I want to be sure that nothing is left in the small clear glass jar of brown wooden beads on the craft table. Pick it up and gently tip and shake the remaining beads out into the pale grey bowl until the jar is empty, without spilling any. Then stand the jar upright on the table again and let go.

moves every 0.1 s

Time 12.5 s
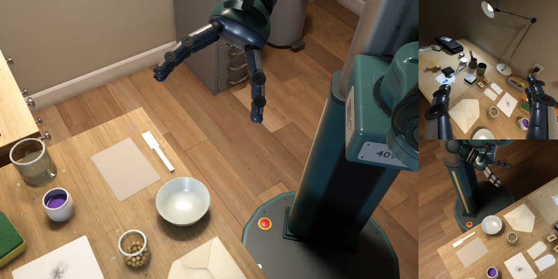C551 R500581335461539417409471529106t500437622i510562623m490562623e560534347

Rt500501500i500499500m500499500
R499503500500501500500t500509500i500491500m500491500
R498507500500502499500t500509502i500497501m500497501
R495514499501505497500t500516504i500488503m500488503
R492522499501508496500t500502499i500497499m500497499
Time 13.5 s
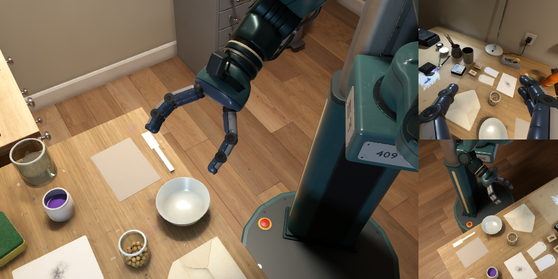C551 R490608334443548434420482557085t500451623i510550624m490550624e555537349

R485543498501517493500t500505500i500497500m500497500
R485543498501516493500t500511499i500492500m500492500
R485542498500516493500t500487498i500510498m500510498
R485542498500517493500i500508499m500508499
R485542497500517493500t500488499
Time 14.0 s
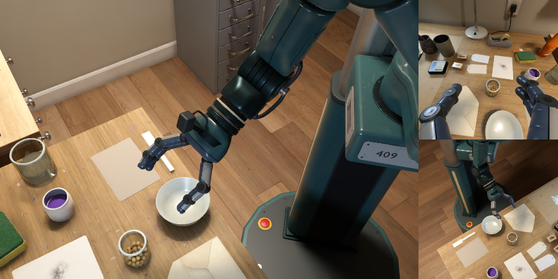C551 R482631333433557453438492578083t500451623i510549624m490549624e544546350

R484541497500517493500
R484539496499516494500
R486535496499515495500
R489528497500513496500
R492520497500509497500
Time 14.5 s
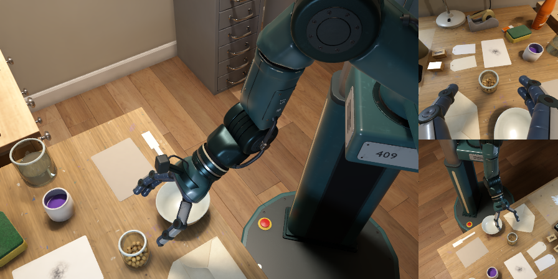C551 R475651331429564470460499592088t500448623i510551623m490551623e534560345

R494512498499506498500
R497506500
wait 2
R500499500
hold
R499501500t500505500i500496500m500496500
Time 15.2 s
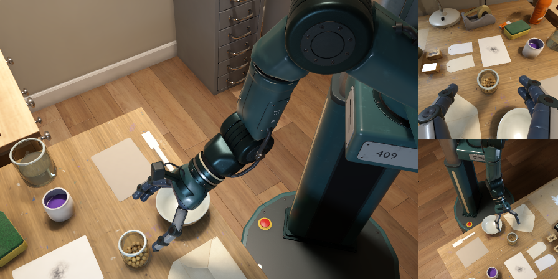C551 R474653331429564472463500593088t500448623i510551623m490551623e532562343

R498506500t500507500
R496514499t500516501i500489501m500489501
R493525496t500506500i500494500m500494500
R490533495t500505500
R489533495501501500500t500501499i500497499m500497499
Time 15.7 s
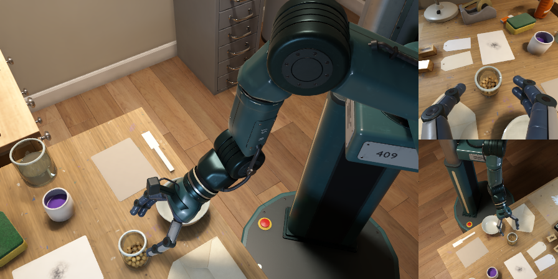C551 R470663329429564472463500593069t500459623i510542624m490542624e527572342

R490529496t500498499i500496499m500496499
R492523496t500499500i500497500m500497500
R493517497t500501500i500497500m500497500
R495511499t500514499i500489500m500489500
R497507499t500502500i500499500m500499500
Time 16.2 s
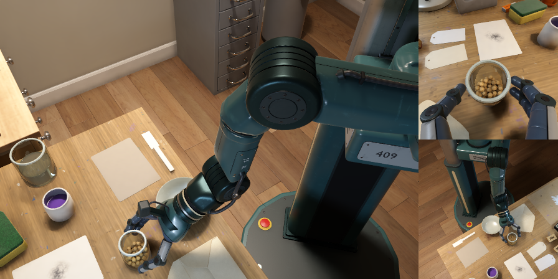C551 R466675327429565473464500593061t500462622i510537623m490537623e523584340

Ri500502500m500502500
hold
hold
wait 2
R500500501
R500499501
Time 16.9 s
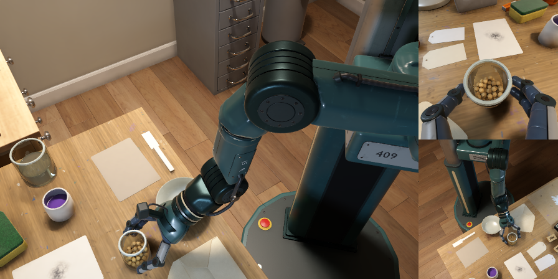C551 R465676327429565473464500593063t500461622i510538623m490538623e523585340

hold
R501499501
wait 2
Ri500499500m500499500
Rt500504500i500495500m500495500
hold
Ri500495500m500495500
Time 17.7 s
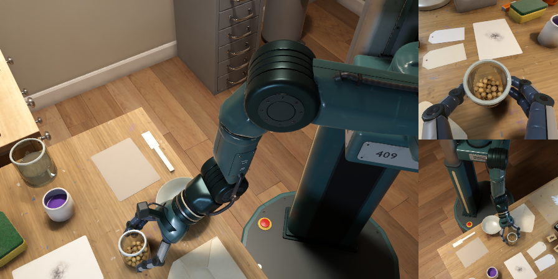C551 R465676327429565473464500593056t500464622i510535623m490535623e523584340

Rt500504500i500495500m500495500
Rt500504500i500495500m500495500
Rt500505500i500495500m500495500
Rt500505500i500495500m500495500
Rt500500499i500499500m500499500
Rt500507498i500495499m500495499
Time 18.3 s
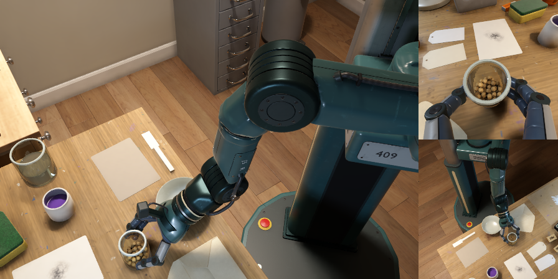C551 R465676327429565473464500593048t500467622i510530623m490530623e523584340

Rt500515497i500489498m500489498
Rt500520495i500486497m500485497
Ri500486497
R501496501t500520495i500485497m500484497
R501491501
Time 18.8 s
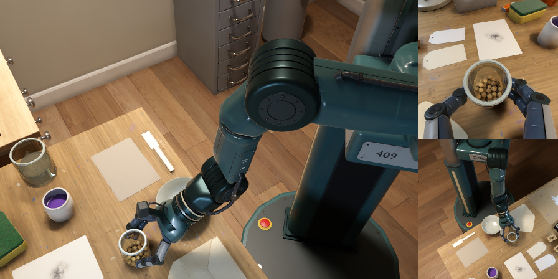C551 R465675327429565473464499593045t500470622i510529623m490529623e523584340

R502486501497502499500i500484497
R504482502493505498500
R506481503490509497500
R507482504488511496500
R509485505486511496500
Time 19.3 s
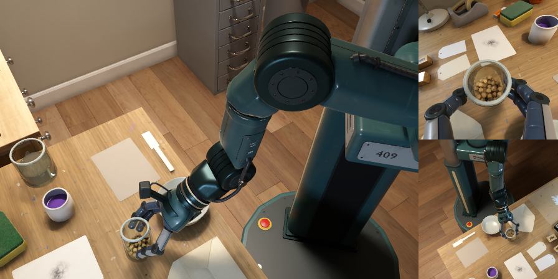C551 R468666328428564472478516596045t500470622i510529623m490529623e525575341

R509488506486512496500
R510490506486512496500
R511491505486512496500
R511493506487512495500
R511494506487512495500
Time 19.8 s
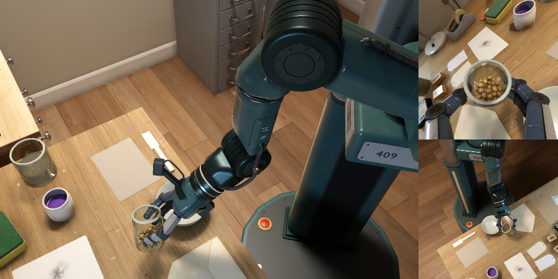C551 R474661331427563473502541591045t500470622i510529623m490529623e527570344

R512495506486511496500
R513496507486511496500
R513498508486512496500
R514499508486512495500
R515501507488511496500
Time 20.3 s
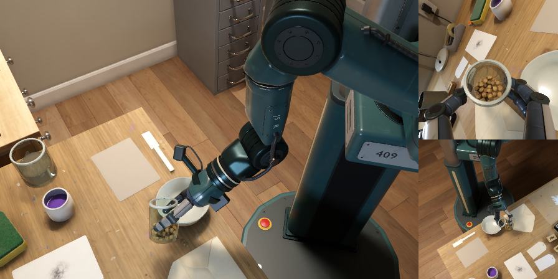C551 R481660335427562473525562574045t500470622i510529623m490529623e528568349

R515502507489510496500
R512503506491507497500
R509502505494504498500
R505502503497502499500
R502500501499501500500
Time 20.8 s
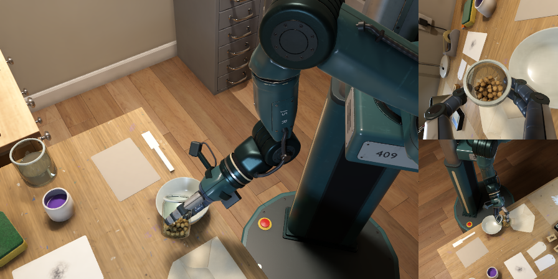C551 R486662337426562472534569564045t500470622i510529623m490529623e528569353

hold
hold
R501500501
hold
hold
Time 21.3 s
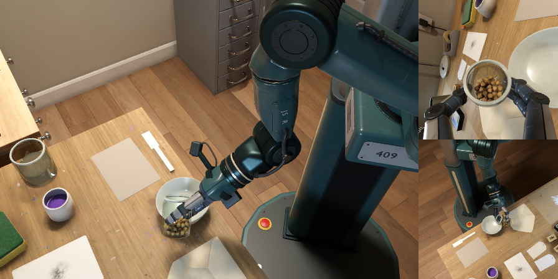C551 R486662337426562473534569564045t500470622i510529623m490529623e528569353

R500500500498502499500
R499501500495504499500
R498502500492507498500
R497503501488509498500
R496502501486510498500
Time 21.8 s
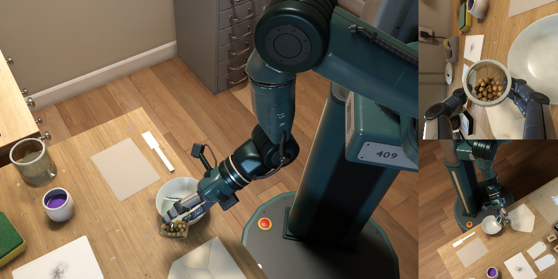C551 R484663337425560472543576549045t500470622i510529623m490529623e527571353

R496501502485511497500
R496501502485511497500
R496500502485511498500
R497498503485511498500
R497497503484510498500
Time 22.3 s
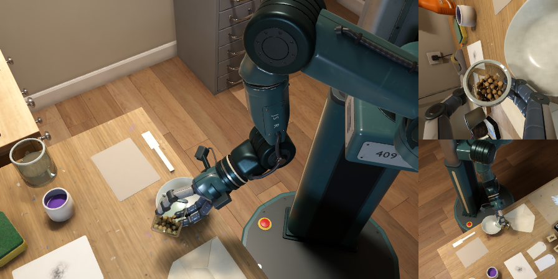C551 R482663339422556472554583516045t500470622i510529623m490529623e524574356

R497497503484510498500
R497498504484510499500
R498498504484509499500
R498498504484508499500
R498499505485508499500
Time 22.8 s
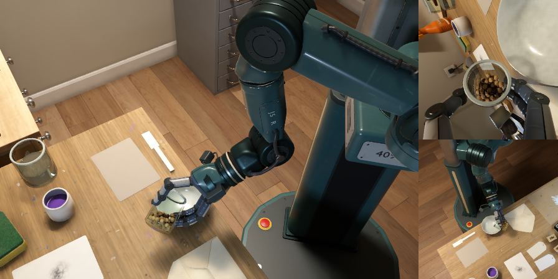C551 R480662340419549469556581481045t500470622i510529623m490529623e522576360

R499499504486508499500
R499499504487507500500
R499499504487506500500
R500499504487506500500
R500498504488505501500
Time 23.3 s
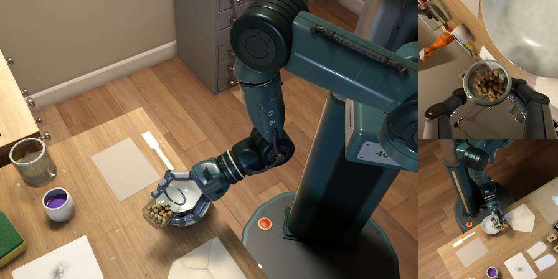C551 R480661342415542468553572455045t500470622i510529623m490529623e521580364

R500496505488505501500
R500495505487505501500
R500495504487505501500
R500494504488504501500
R500493504488504501500
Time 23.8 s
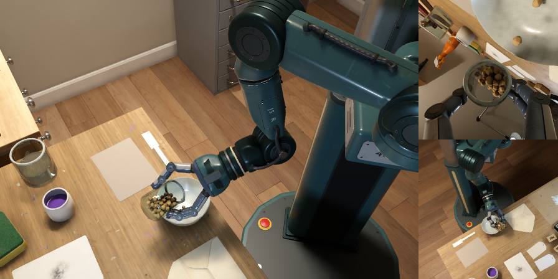C551 R479659345412534467547560435045t500470622i510529623m490529623e521583369

R501492505487504502500
R501492505487503502500
R501493505487503502500
R501493504487503502500
R501492504487503503500
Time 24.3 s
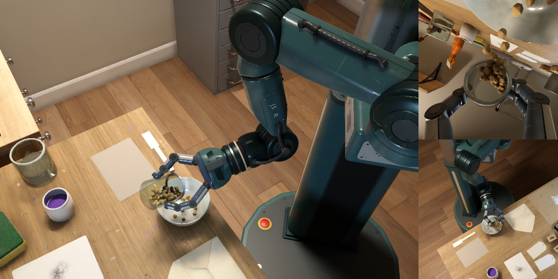C551 R479655347409522466541544420045t500470622i510529623m490529623e521586374

R502493504488502503500
R502494504488502503500
R502494504487501504500
R502495504487501504500
R502495504488501504500
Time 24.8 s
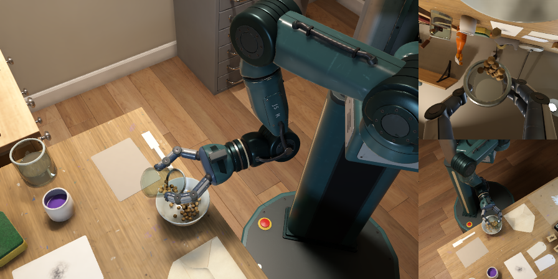C551 R480651349407509465536526410045t500470622i510529623m490529623e522591379

R503496504488501504500
R503497503489500504500
R500496502491500504500
R491488499492500500500
R486483496493500497500
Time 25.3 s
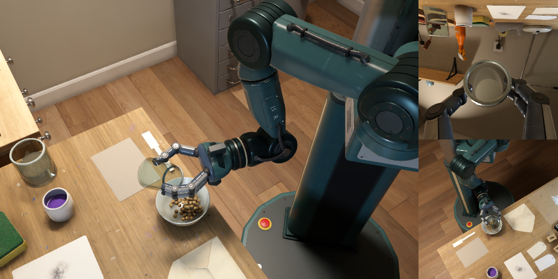C551 R478647350406499465535510407045t500470622i510529623m490529623e521594380

R499495500494500501500
R513508505496500507500
R506499503
R493486496
R500495498498500504500
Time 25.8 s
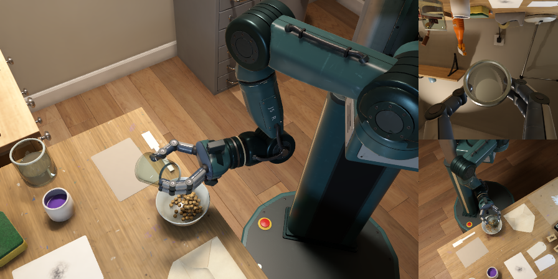C551 R478645350407492465535507406045t500470622i510529623m490529623e520594380

R512508504497500507500
R504500502499500503500
R492487496501500498500
R499496498500500501500
R512512505498500507500
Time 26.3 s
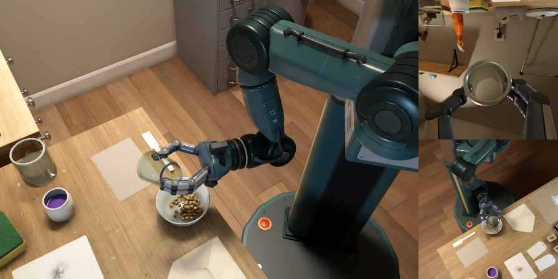C551 R480645351407485465534507406045t500470622i510529623m490529623e521596380

R512512506498500506500
hold
R502500500
hold
hold
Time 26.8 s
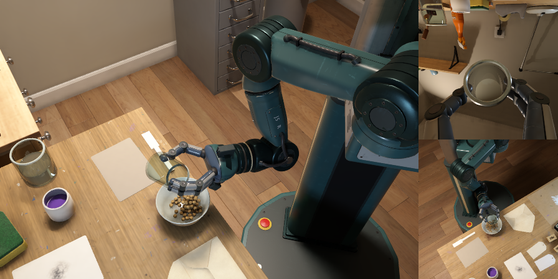C551 R482648352408482465534507406045t500470622i510529623m490529623e524603383

R500499499503501501500
R500499499506501501500
R499499498512502501500
R498499496519503501500
R497499495527503501500
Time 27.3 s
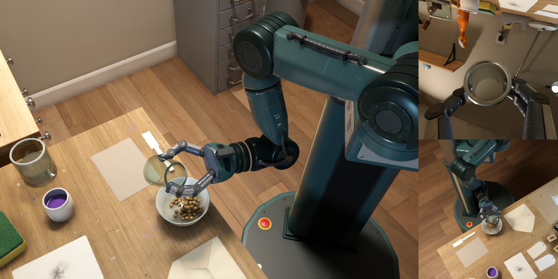C551 R481648351407488465530529409045t500470622i510529623m490529623e524600381

R497499494532502502500
R496499492534501502500
R495499491535501502500
R495499491535500502500e504477480
R495499491535498503500
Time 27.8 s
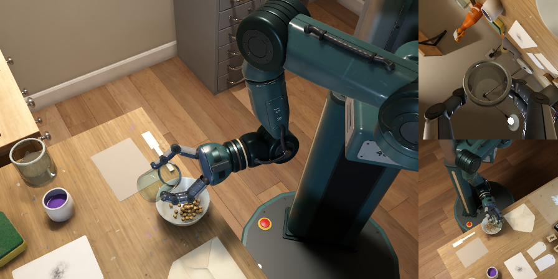C551 R478648347407507464527580446045t500470622i510529623m490529623e524588373

R494499491535497503500
R494500490535496502500
R493500489535494502500
R493501489535493502500
R493502488535492502500
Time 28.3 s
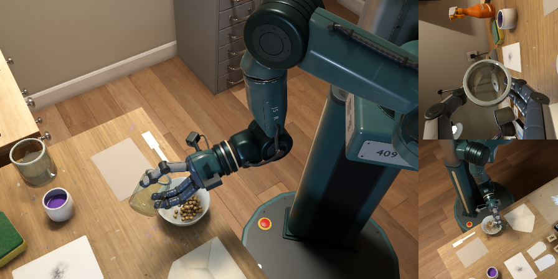C551 R475649341410526465524597509045t500470622i510529623m490529623e525577362

R493503488534490502500
R493503488533489502500
R493504489533488502500
R493505489532487502500
R492506489531486501500
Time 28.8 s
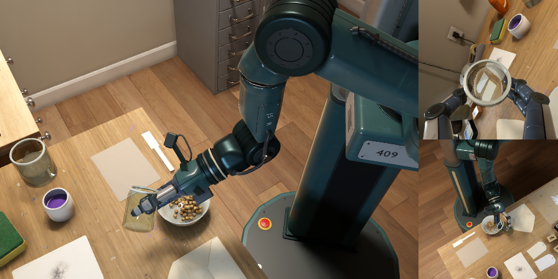C551 R471652335416543467511573567045t500470622i510529623m490529623e526571351

R493508489531485501500
R493510490530484501500
R494513490529483501500
R494516491528483501500
R494521492527482501500
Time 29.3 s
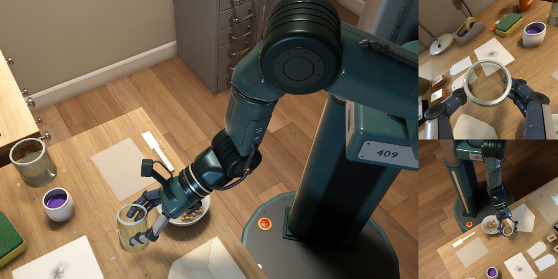C551 R467659329425559470483526595045t500470622i510529623m490529623e526571343

R496525493526482500500
R497527495520485500500
R498527498513490500500
R500523500507494500500
R501517500503498500500
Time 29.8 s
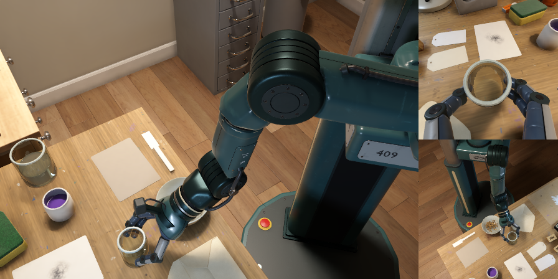C551 R466674327431567473464500593045t500470622i510529623m490529623e523580340

R501510500
R501506501
R501502501
hold
R501500501500500500500
hold
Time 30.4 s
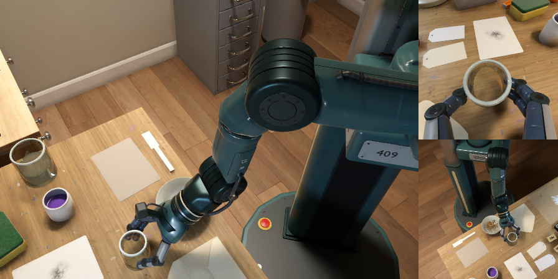C551 R466676327430567473464500593046t500469622i510529623m490529623e523584340

Rt500515497i500488498m500488498
Rt500505499i500496499m500496499
R500500500t500499500i500501500m500501500
Rt500498500i500502500m500502500
Rt500497500i500503500m500503500
Rt500496500i500504500m500504500
Rt500493500i500508500m500508500
Rt500495500
hold
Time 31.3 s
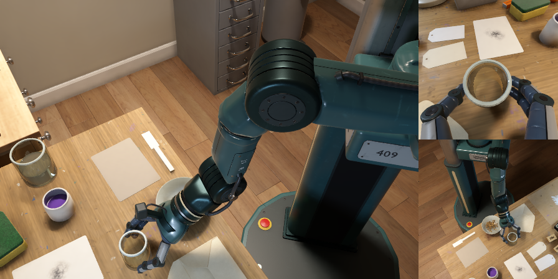C551 R466676327430567473464500593061t500462622i510536623m490537623e523584340

Rm500502500
R501499501t500496500i500504500m500503500
R502496502t500488500i500512500m500511500
R504491502t500479500i500519500m500518500
R507483503t500481501i500518501m500518501
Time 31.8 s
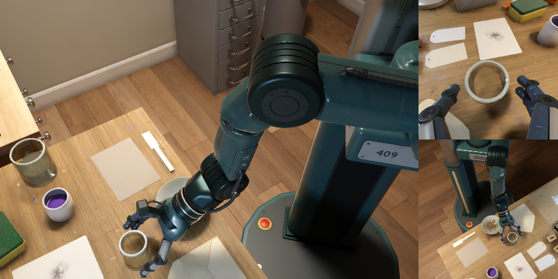C551 R467674327430567473464500593091t500446623i510552624m490551624e523582340

R510474504i500512500
R512466505t500494500i500508499m500508499
R512461505
R510460504m500503499
R508463503i500501500
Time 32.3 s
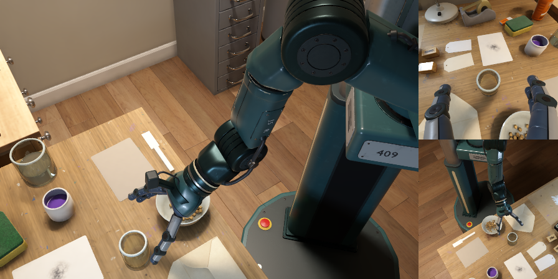C551 R472654330430567473464500593106t500437623i510563623m490562623e531565341

R506473503
R504484502
R501493501
R500498501
hold
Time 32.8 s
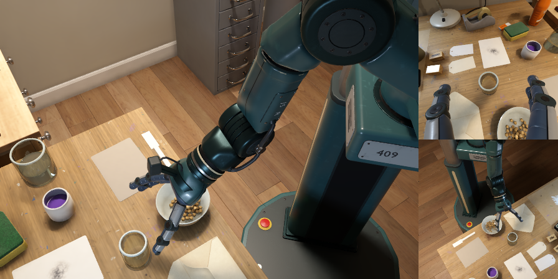C551 R474648330430567473464500593106t500437623i510563623m490563623e535558341

hold
hold
hold
hold
hold
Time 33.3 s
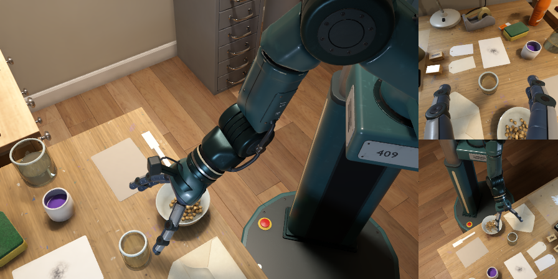C551 R474648330430567473464500593106t500437623i510563623m490563623e535558341

hold
hold
hold
hold
hold
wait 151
done
